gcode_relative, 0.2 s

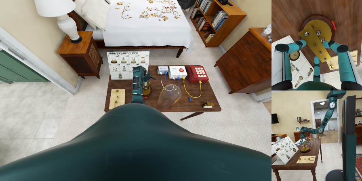R 552 -105 144, 0 -1 -100, -58 81 -1, 56, tips 0 -42 152, 25 14 153, -32 19 151. Base. Head -3 62. Camera 93 -3 877, 46 -2 -89, -5 -100 0

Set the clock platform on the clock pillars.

G91 G1 X0.9 Y-0.5 Z4.5 A0.0 B0.0 C0.0 S40.4
